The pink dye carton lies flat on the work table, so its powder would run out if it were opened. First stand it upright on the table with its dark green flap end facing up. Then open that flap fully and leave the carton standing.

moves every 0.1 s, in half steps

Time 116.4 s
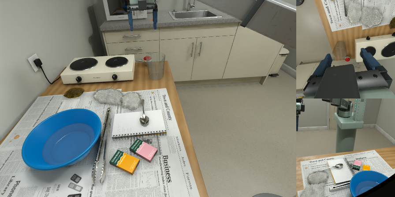C539 R493544432499599513400500492094e514496412

R500500500500500500466
R498504494
R497508486499496498500
R494518470497492497500
R491528450495490498500
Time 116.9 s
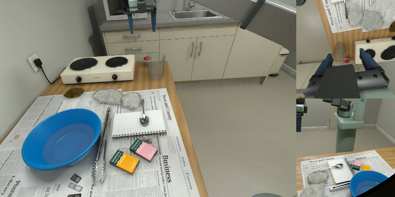C539 R492547427500599512401501489083e513497410

R486540429492486496500
R484550410490482495500
R479560397489478493500
R480562393489476493500
R479562391487476494500
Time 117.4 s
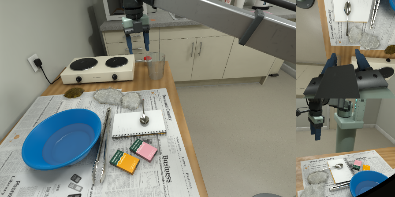C539 R487561402503600503405504470060e508509392

R480564388487476494500
R479564391489476493500
R479564384489476493500
R482562392487478494500
R480562388487476494500
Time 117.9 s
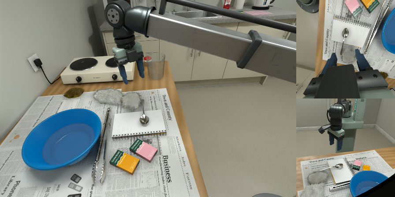C539 R482578373510599494413506450060e500525371

R480564395487476494500
R482564394487476494500
R488564403487476494500
R491564408489476493500
R498568420487474492500
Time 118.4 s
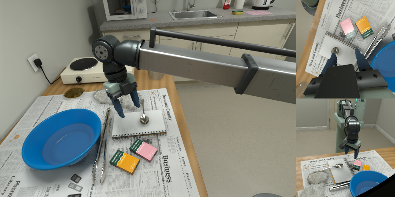C539 R478595347518598487427505432060e493541351

R504572427487472492500
R509570440487472492500
R513564453487474492500
R512552466489480493500
R509532478492488496500
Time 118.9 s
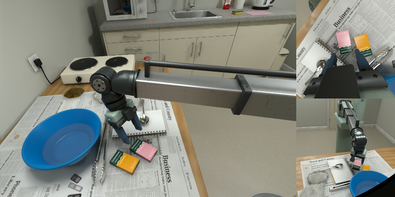C539 R481612334528594482444501417060e490558340

R505516490496494499500
R503506497
hold
hold
R501502502
R503508501
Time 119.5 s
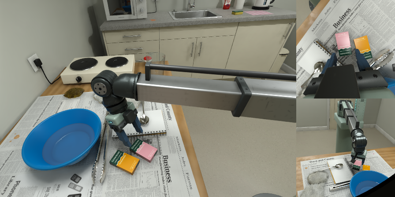C539 R482613333528594481445500416060e490560340

R506516500
R512526498502498499500
R514534497
R514536497
R511534496
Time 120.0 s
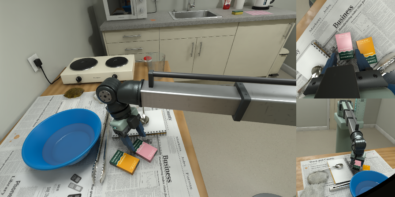C539 R484620333529594482446500416060e493566339

R509528495
R509524495
R507522495
R505518496
R502510499
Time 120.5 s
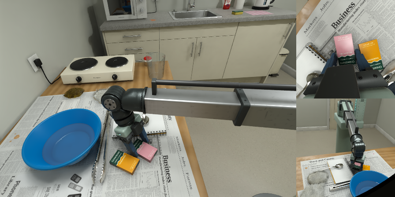C539 R486626332529594482446500416060e495572338

hold
R500500500
hold
R500500500500500500497
R500500500500500500496
R500500500500500500508
hold
R500500500500500500508
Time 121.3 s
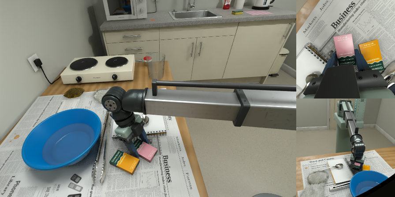C539 R487627332529594482446500416056e495572338

R500500500500500500497
hold
hold
R500500500500500500497
hold
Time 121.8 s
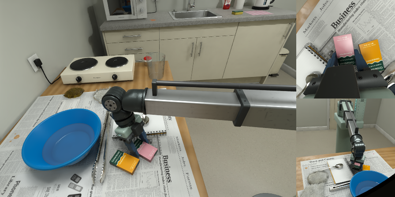C539 R487627332529594482446500416054e495572338

hold
R500500500500500500496
R500500500500500500508
hold
hold
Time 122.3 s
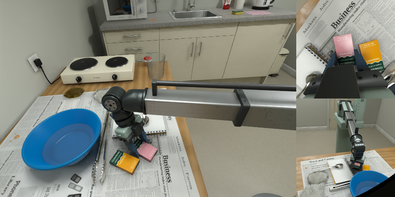C539 R487627332529594482446500416053e495572338

hold
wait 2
R502488499503502501500
R502476499505502502500
R504458499510506505500
R507450495520512508500
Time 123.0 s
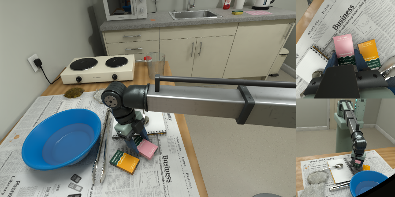C539 R487620332526596487443504418053e496567336

R513456494531518515500
R514472493539522520500
R517482494543524521500
R516486492543524521500
R518486492543524521500
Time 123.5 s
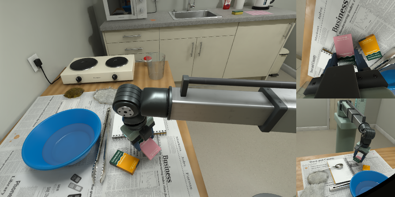C539 R491614330509598518426519436053e510559319

R520486491543524521500
R520486491543524521500
R518486492543524521500
R518486492543524521500
R520484491543524521500
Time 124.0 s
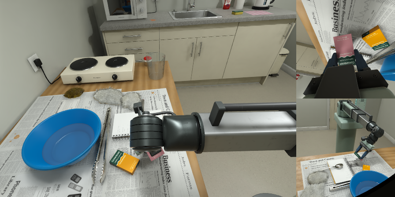C539 R496610327499584554410523463053e521562299

R523484492541524522500
R523486492541524520500
R519492493540522518500
R516496492538522519500
R517504494536522517500
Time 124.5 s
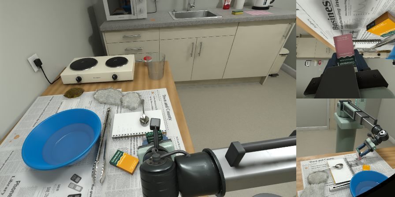C539 R501608326500559581402514489053e527572283

R517512494536520517500
R516520497535520515500
R512522498531518515500
R508520497524514513500
R506514498515508507500
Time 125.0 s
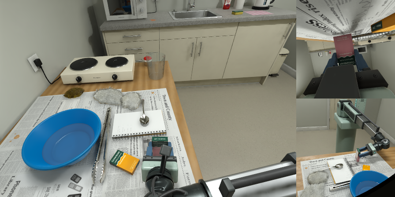C539 R505612325507535593400501507053e526588275

R504508499508504504500
hold
hold
hold
hold
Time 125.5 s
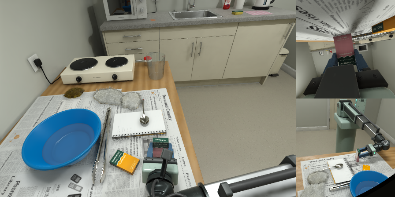C539 R505613325507534594400500508053e525590275

R501502502
R501504502499502498500
R500506500
hold
R500502500
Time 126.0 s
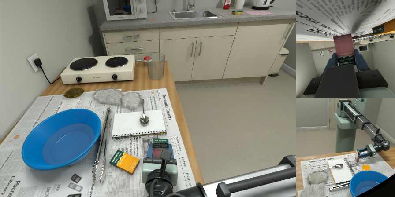C539 R505614325508534594400501509053e525591275

R500502500
hold
hold
R500500500500500500515
hold
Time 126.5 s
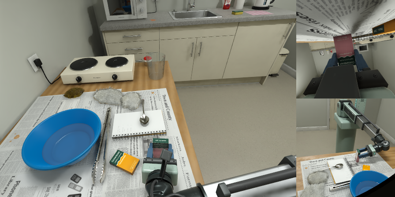C539 R505614325508534594400500509053e525591275

hold
hold
hold
hold
hold
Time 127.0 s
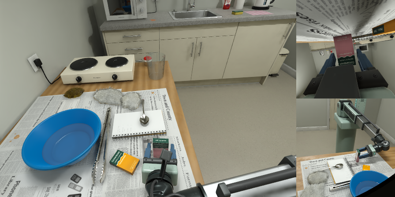C539 R505614325508534594400501509068e525591275

hold
R499492498494500500500
R499480496490500501500
R499462492482500502500
R499450490473502503500
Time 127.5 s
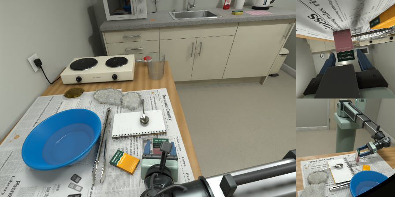C539 R505608323508543590400500509068e525584275

R501450491462510507500
R501458496453518512500
R502470499448528516500
R502484506448534516500
R502492506448536516500
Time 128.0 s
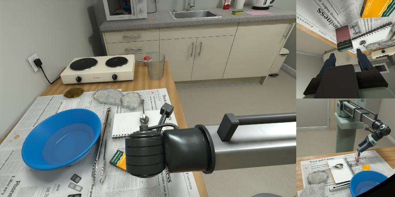C539 R505600323517578561405497531068e521559288

R501492508447538518500
R502492506447540518500
R499492504451542517500
R499494504455546516500
R499496504458550512500
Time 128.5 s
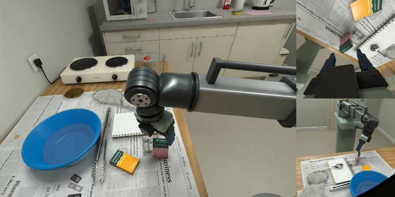C539 R505598325517598514424504565068e520546312

R499498504462556511500
R499500504467558509500
R499504504472560505500
R500506506476562504500
R500506506479562501500
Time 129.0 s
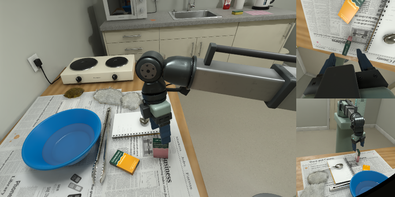C539 R505599326509598480467522592068e524546332

R501508504481560500500
R499508504483554500500
R499506504487546498500
R498504505491532499500
R499504503494518500500
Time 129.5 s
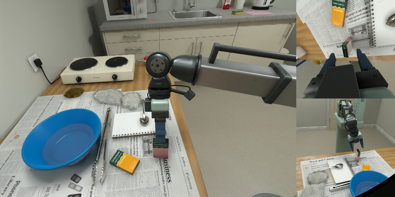C539 R505601327498594467506534594068e530549340

R500502500498508501500
hold
R500500500500500500500
hold
R500500500500500500462
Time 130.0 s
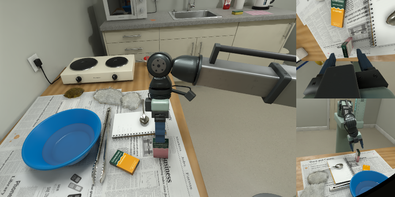C539 R505601327498594466508534594068e531550341

R499504498
R501510496
R501514496
R500516494
R500516494
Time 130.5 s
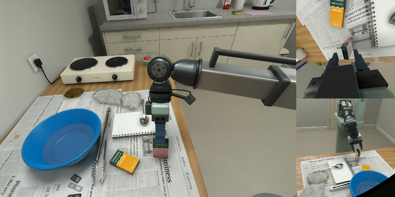C539 R505604326497594466508534594046e531552340

R500516494
R501514496500502500500
R501512496
hold
R499504498
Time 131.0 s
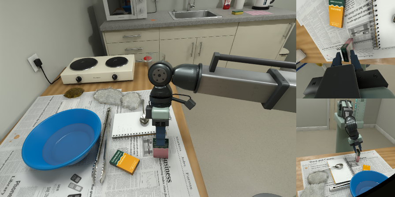C539 R505607325497594466509534594030e531555339

hold
hold
R500498500500500500497
hold
hold
hold
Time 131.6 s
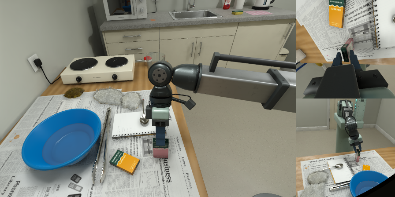C539 R505607325497594466509534594027e531555339

R500500500500500500497
hold
R500500500500500500497
hold
R500500500500500500497
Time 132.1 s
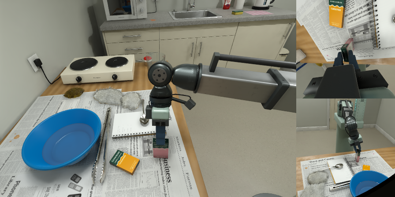C539 R505607325497594466509534594021e531555339

hold
R500500500500500500497
hold
hold
hold
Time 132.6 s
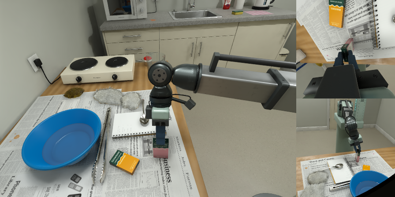C539 R505607325497594466509534594019e531555339

R500502500
hold
hold
R500504500498500501500
R500504500496500499500
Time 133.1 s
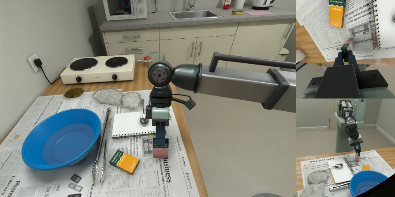C539 R505607325497594466509535593020e531555339

R500504500494500500500
R500504500494500500500
R499504498492500501500
R499504498490500501500
R499504498488500502500
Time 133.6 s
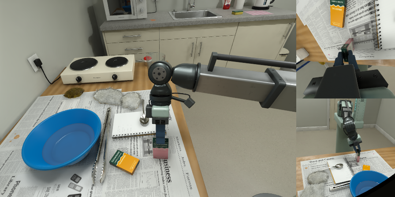C539 R505607325497592460509540591020e531556342

R499504498488500502500
R500502500489500499500
R499502498492500501500
R499502498492500501500
hold
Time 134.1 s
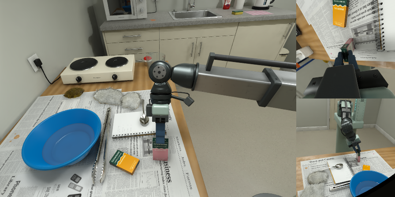C539 R505607325496588452508548587020e531558346

hold
hold
R502500499
R502498499502500499500
R500498500508500499500
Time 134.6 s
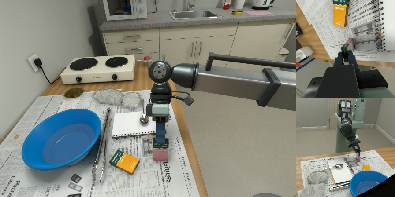C539 R505606325496588452508548587020e532558346

R500498500515500499500
R500500500516500499500
R500500500515500499500
R500500500512500498500
R500502500508500499500
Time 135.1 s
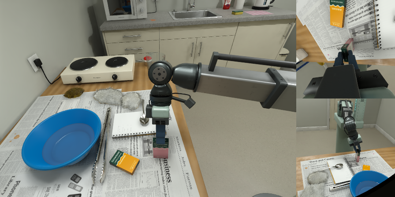C539 R505606325497593464509536593020e531555340

hold
R500506500502500499500
R500506500
R500508500
hold
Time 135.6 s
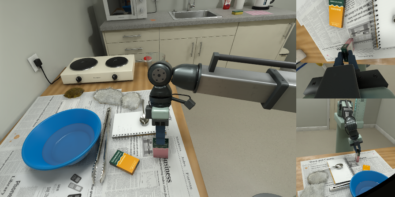C539 R505607325497594465509535593020e531555339

R500510500
hold
hold
R500510500500500500500
R500508500498500501500
R500508500494500500500
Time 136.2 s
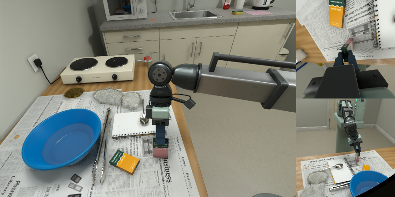C539 R505607325497593464509536593020e531555340

R500508500492500501500
R499508498489500499500
R499508498487500500500
R499506498485500501500
R501506497486500503500
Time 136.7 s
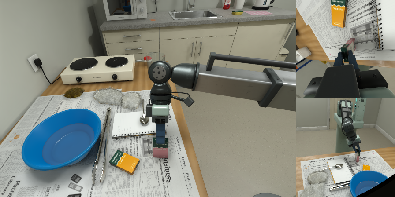C539 R505607325496589455508545589020e531557344

R501506497488500502500
R499506498490500501500
R499508498492500501500
hold
R499508496498500501507
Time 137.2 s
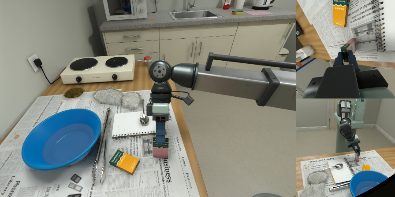C539 R505606325496587450508550586021e532558347

hold
R499508498
hold
hold
hold
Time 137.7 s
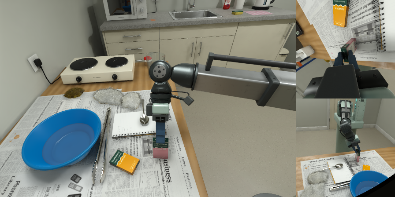C539 R505607325496587450508550586021e532558347

hold
hold
hold
hold
hold
